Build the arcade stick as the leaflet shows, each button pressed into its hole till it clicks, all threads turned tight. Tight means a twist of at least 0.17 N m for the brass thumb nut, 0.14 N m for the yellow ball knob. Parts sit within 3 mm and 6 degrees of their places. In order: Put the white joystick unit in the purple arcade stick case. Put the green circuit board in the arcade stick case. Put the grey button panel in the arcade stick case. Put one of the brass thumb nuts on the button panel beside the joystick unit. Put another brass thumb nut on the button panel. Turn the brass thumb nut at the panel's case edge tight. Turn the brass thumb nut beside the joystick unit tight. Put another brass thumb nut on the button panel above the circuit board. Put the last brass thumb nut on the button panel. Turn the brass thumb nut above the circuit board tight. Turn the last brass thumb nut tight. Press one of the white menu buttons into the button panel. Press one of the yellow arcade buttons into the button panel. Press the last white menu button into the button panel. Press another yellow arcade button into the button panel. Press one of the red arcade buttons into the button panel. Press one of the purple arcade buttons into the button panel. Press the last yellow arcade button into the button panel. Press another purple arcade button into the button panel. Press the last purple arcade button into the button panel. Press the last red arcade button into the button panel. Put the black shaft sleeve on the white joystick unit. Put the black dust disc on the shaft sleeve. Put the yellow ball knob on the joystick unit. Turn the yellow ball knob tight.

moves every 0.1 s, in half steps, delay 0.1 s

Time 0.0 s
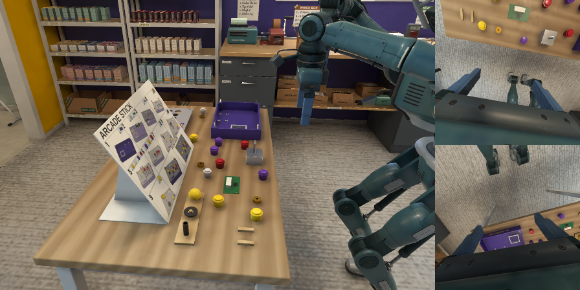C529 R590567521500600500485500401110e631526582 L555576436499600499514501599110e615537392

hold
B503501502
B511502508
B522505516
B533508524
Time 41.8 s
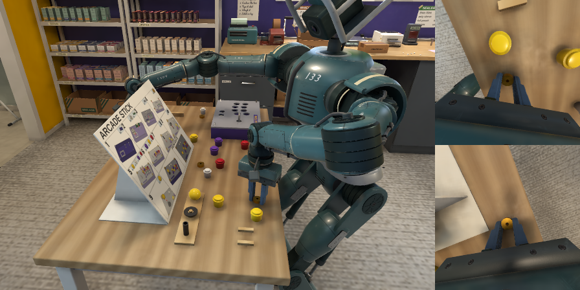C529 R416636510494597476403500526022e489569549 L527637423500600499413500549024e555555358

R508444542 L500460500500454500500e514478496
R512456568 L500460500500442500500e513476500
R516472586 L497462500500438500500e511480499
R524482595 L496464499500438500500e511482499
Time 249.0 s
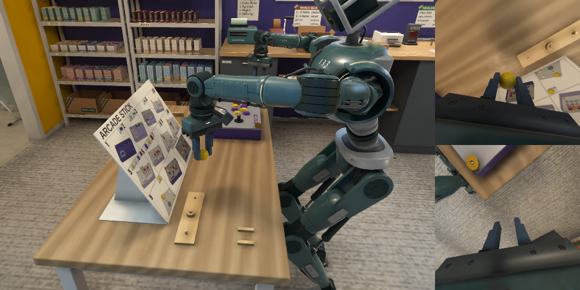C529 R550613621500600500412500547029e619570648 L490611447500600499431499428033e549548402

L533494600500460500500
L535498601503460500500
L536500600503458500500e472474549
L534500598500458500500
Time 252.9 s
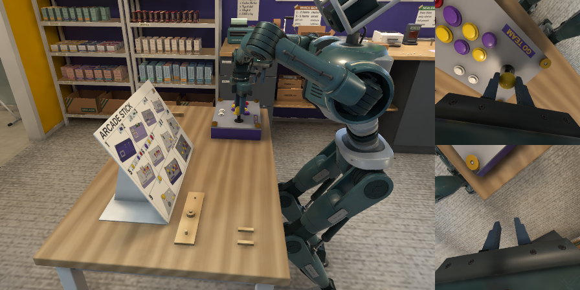C529 R550613621500600500412500547029e619571648 L521616535499600500521500402033e531537464

L500504497498610499500e488524493
L498504499498608499500
L498504499500608500500
L498504499500610500500
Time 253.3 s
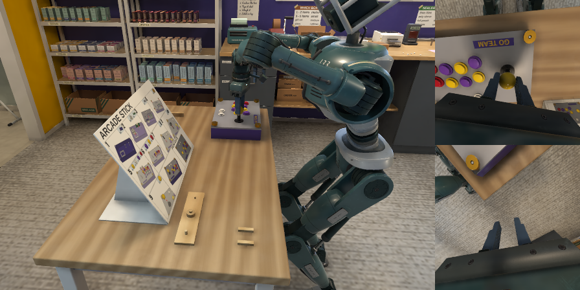C529 R550613621500600500412500547029e619571648 L521616535499600499444499417033e528542462

L498504499500610500500
L498504499500610500500
L498504499500610500500e492520497
L498504499499610502500
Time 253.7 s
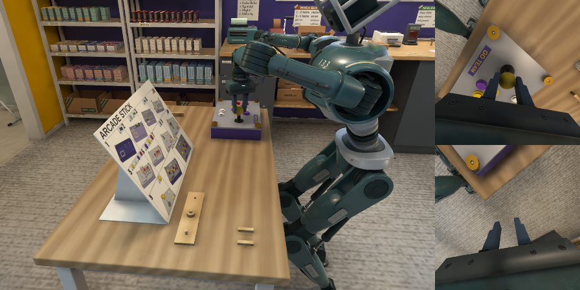C529 R550613621500600500412500547029e619570648 L521616535499600500401499483033e526547461

L498504499499608502500
L498504499500608500500
L497504500500610500500
L497504500500610500500
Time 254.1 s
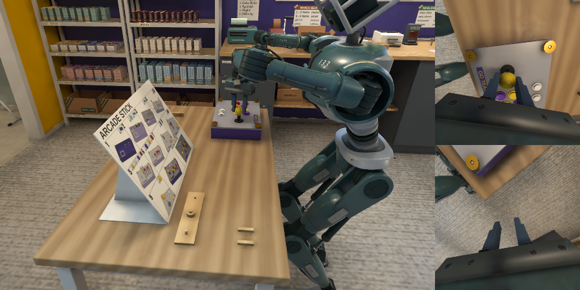C529 R550613621500600500412500547029e619570648 L520616535499600500419500559033e525551460

L497506500499610502500e497512500
L498506499499610502500
L500506500500610500500
L500506500500608500500
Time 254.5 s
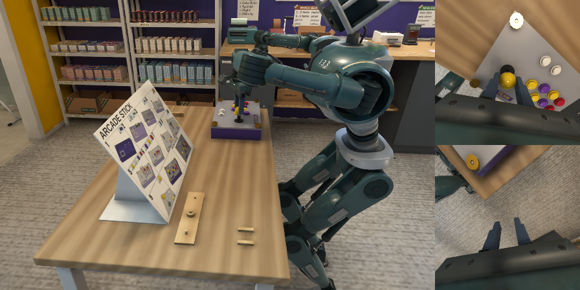C529 R550613621500600500412500547029e619570648 L520616535499600499487500599033e525554460

L500506500500608500500
L500506500498610499500
L500506500498610499500
L500506500500610500500e498508499
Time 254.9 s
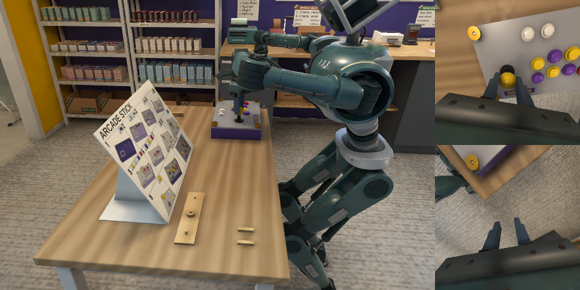C529 R550613621500600500412500547029e619570648 L520616535499600499562501578033e524557460

L500506500500602500500
L498506499500564500500
L498506499500524500500
hold
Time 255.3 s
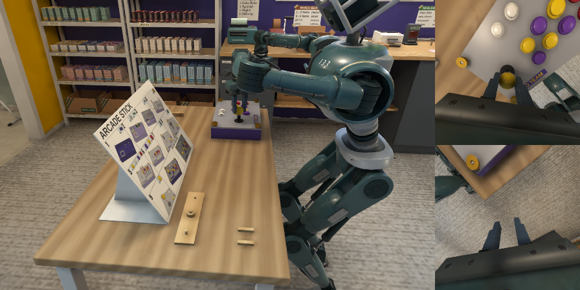C529 R550613621500600500412500547029e619570648 L521616536499600500592501540033e524558460

hold
L500500500
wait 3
L500500500500500500510
hold
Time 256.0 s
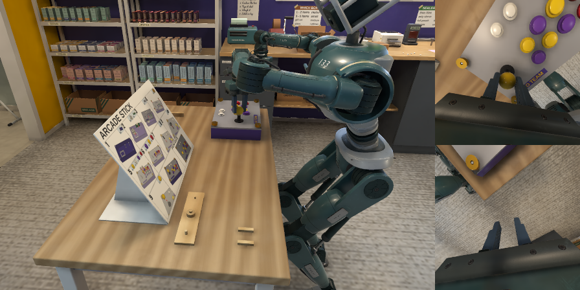C529 R550613621500600500412500547029e619570648 L521616536499600500592501540033e524558460

hold
hold
L500500500500498500500
L498502499500466500500
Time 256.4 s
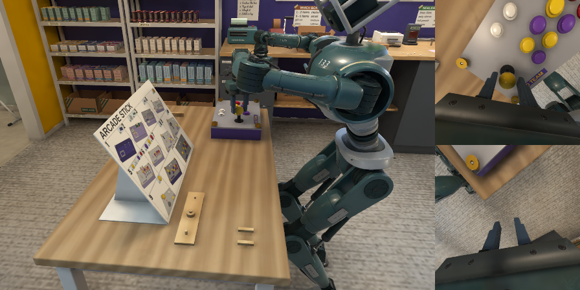C529 R550613621500600500412500547029e619570648 L521616536499600500591501541043e524558460

L498504499500422500500
L498504499500398500500
L500502500500394500500
L500500500500394500500
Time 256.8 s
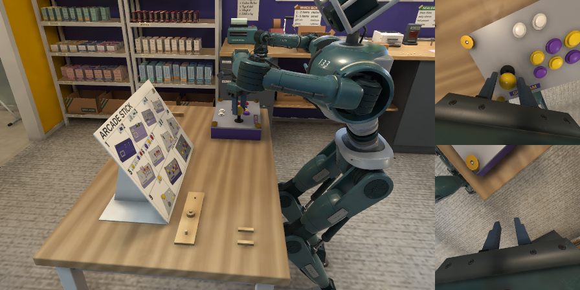C529 R550613621500600500412500547029e619570648 L520617535499600499555501583043e524557460

L498500499500392500500e503484502
L498500499500392500500
L501500498500394500500
L501500498500394500500
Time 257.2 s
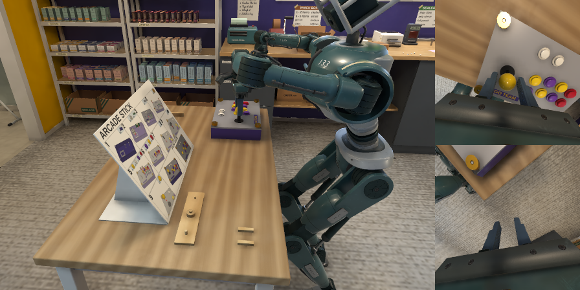C529 R550613621500600500412500547029e619570648 L520617535499600499469501595043e525554460

L503500500500392500500
L502500501500392500500e504482501
L500500500502394501500
L500498500502394501500
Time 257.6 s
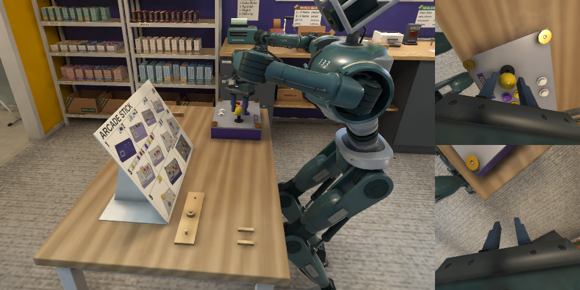C529 R550613621500600500412500547029e619570648 L520617535499600499410499544043e525550461

L501500498500392500500e506480502
L500500500500392500500
L502500501500394500500
L502500501500394500500
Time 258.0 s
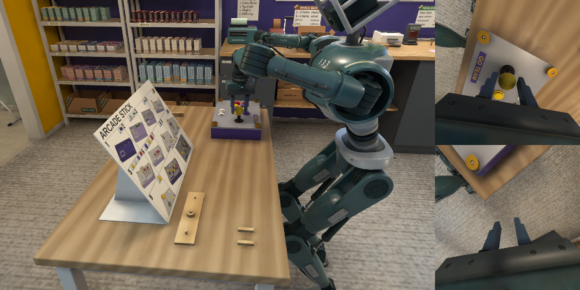C529 R550613621500600500412500547029e619570648 L521617535499600499406499467043e527546461

L500500500500392500500e509476507
L500498500500392500500
L502500501500394500500
L502500501500394500500
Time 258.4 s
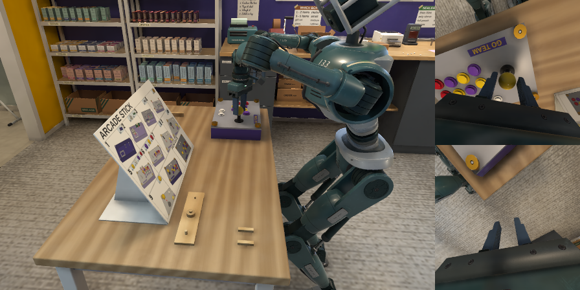C529 R550613621500600500412500547029e619570648 L521617535499600499458499409043e528542463

L499500502500394500500
L500500500500392500500
L499500502500392500500e516470512
L500500500500394500500
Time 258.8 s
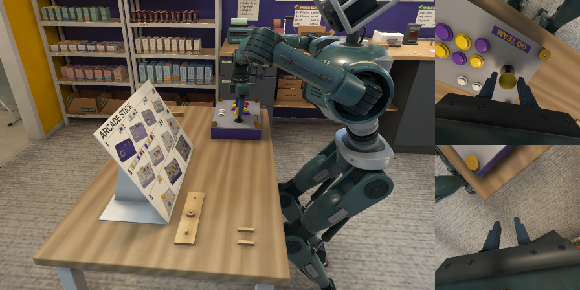C529 R550613621500600500412500547029e619570648 L521617535499600499536499407043e531536465

L499498502500396500500
L500500500500424500500
L498500499500462500500
L500500497500486500500
